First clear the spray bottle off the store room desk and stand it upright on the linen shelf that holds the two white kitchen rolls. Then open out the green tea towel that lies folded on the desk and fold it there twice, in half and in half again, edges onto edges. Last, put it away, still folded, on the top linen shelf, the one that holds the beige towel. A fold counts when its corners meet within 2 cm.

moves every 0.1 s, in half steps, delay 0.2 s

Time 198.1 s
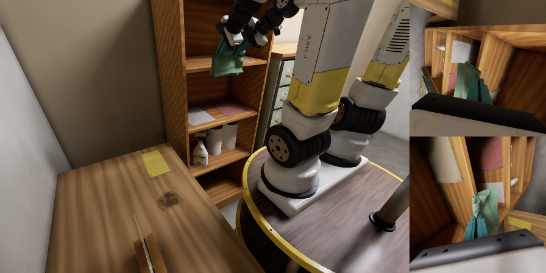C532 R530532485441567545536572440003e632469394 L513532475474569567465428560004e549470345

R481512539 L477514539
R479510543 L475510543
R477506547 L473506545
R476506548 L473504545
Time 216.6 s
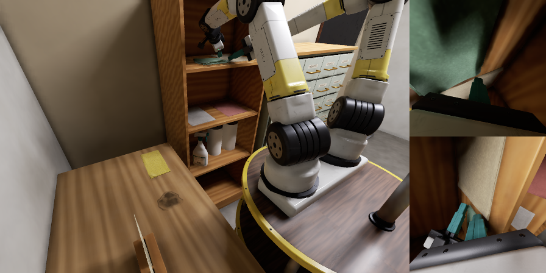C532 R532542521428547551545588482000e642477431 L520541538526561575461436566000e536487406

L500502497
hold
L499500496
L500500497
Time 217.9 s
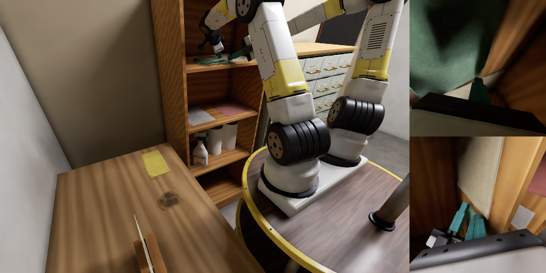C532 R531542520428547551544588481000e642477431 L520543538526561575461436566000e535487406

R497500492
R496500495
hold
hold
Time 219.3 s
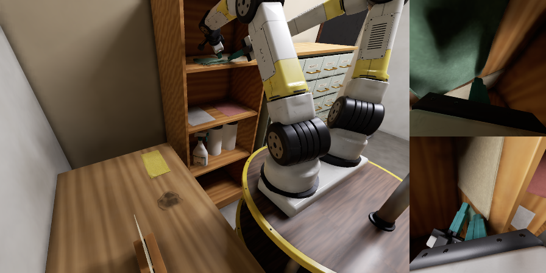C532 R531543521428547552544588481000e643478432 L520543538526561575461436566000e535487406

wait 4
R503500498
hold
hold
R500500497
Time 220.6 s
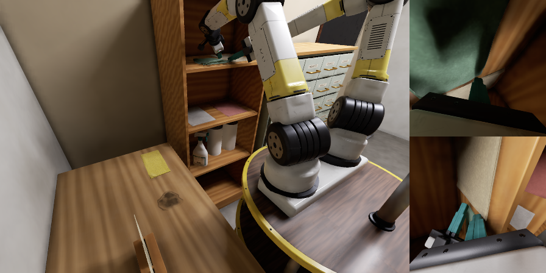C532 R532543521428547552544588481000e644478432 L520543538526561575461436566000e535487406

R497498492
R495498494
R494498492
R495500494
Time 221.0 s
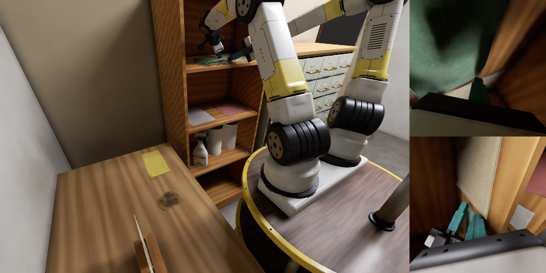C532 R531543520428547551544588482000e643478432 L520543538526561575461436566000e535487406

hold
R499498496
hold
R500498497
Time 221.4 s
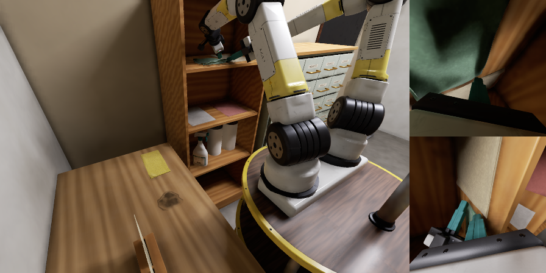C532 R530543519428547551544588481000e642478432 L520543538526561575461436566000e535487406

hold
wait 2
R500496497
hold
R501496494
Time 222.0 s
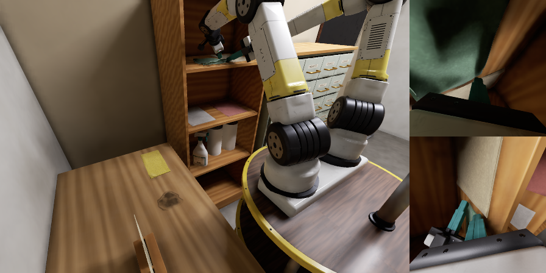C532 R530543519428547551544588481000e642478432 L520543538526561575461436566000e535487406

hold
hold
hold
R502500493
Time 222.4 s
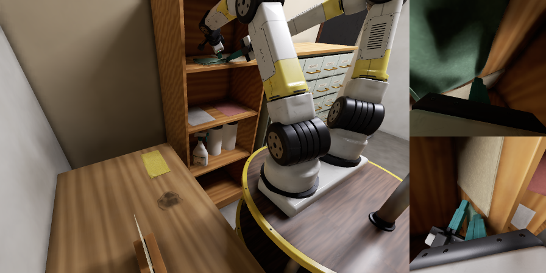C532 R530543519428547551544588481000e642478432 L520543538526561575461436566000e535487406

R504500489
R506498488
R506498488
R503500488
R504500489
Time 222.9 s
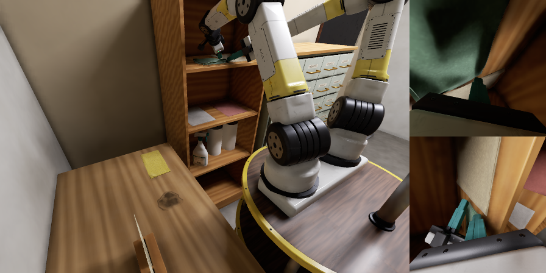C532 R530543518428547551544588481000e643477431 L520543538526561575461436566000e535487406

R503500490
hold
hold
hold
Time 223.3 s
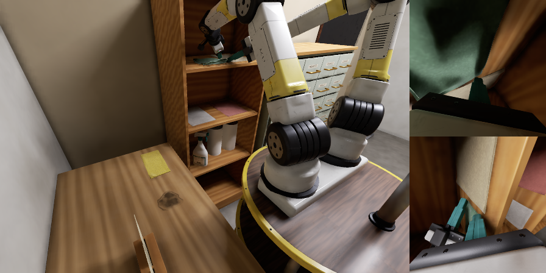C532 R531543516428547551544588481000e644478430 L520543538526561575461436566000e535487406

R500496497
R500492497
R499492496
R500494497
R502496499
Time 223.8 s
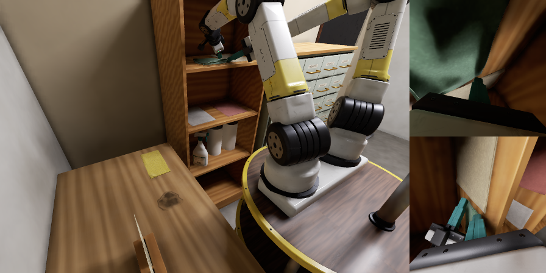C532 R530542516428547551544588482000e643477429 L520543538526561575461436566000e535487406

hold
hold
hold
R507498500
R512498506
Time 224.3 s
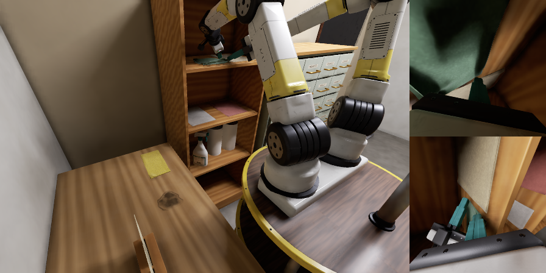C532 R530542516428547551544588481000e643477429 L520543538526561575461436566000e535487406

R512498513500502500500
R510500517
R500500517
R493502518
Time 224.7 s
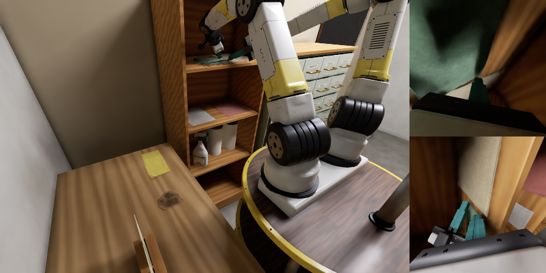C532 R533542520429547552544588481000e643477430 L520543538526561575461436566000e535487406

R492502513
R495502506
hold
R499500498
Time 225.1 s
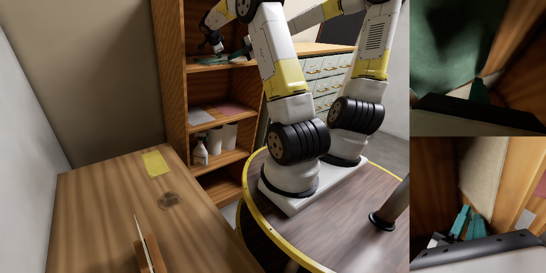C532 R531542523428547551544588481000e641478433 L520543538526561575461436566000e535487406

hold
hold
R504500492
R508500487501498502500
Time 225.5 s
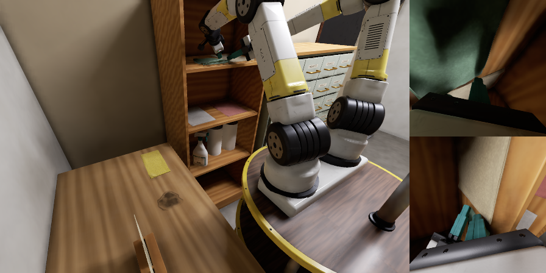C532 R531543523429547552544588481000e641478433 L520543538526561575461436566000e535487406

R505500486
R503500488
R498500487
hold
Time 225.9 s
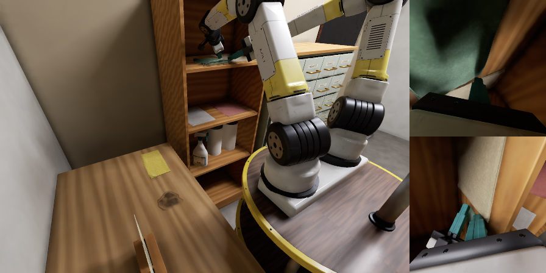C532 R531543521428546551544588482000e644479433 L520543538526561575461436566000e535487406

R499498496
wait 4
R499500496
R497500492
R497500492
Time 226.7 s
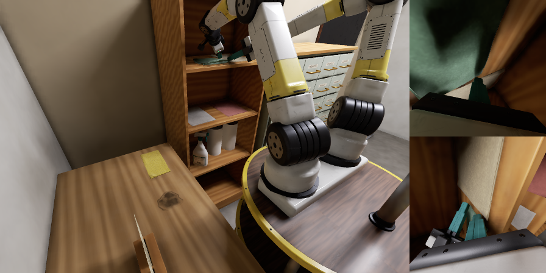C532 R531543521428547551544588482000e644479433 L520543538526561575461436566000e535487406

R495498494
R495498494
hold
R500500497
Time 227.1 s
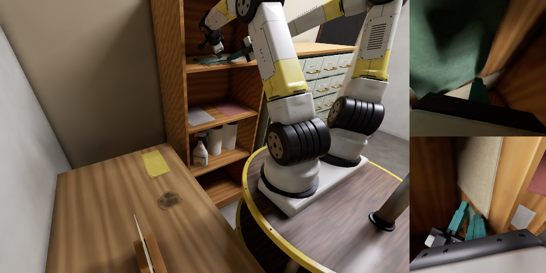C532 R530543520428546551544588482000e643479433 L520543538526561575461436566000e535487406

hold
hold
R504498492
R506498488
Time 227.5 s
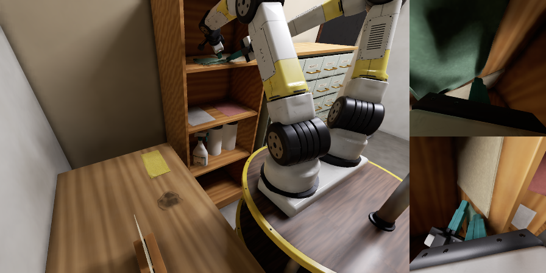C532 R529543520428547551544588482000e643479433 L520543538526561575461436566000e535487406

R507500485
R505500484
R504500485
R502498489
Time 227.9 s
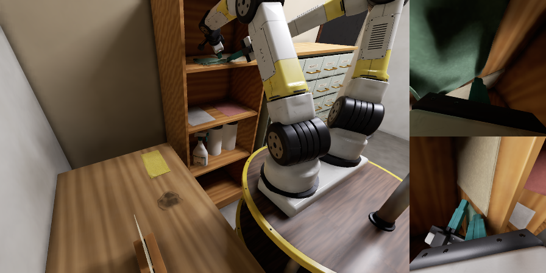C532 R530543518428546551544588482000e645478432 L520543538526561575461436566000e535487406

R498498491
hold
hold
hold
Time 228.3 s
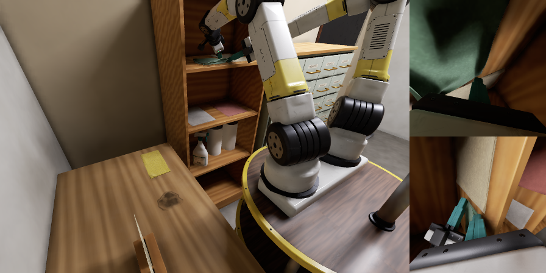C532 R530543516428546551544588482000e645478431 L520543538526561575461436566000e535487406

R500498497
R499498498
R498498501
R498498504
R496498505
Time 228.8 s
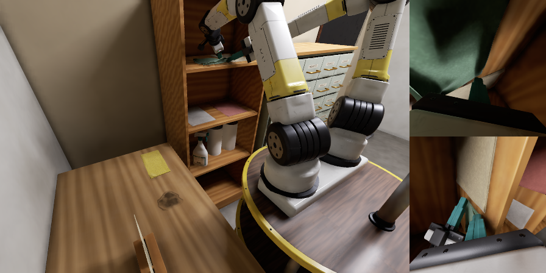C532 R530543516428547551544588482000e644478431 L520543538526561575461436566000e535487406

R495498504
R496500505
R496500505
hold
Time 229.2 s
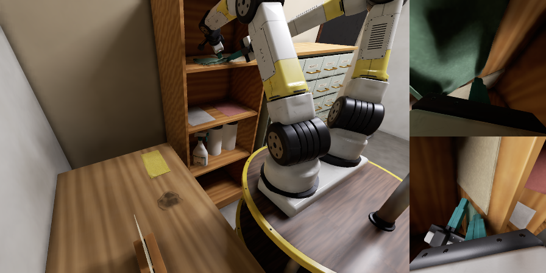C532 R529543518428547551544588482000e643478433 L520543538526561575461436566000e535487406

hold
hold
R500502497
R500504497
R500506497
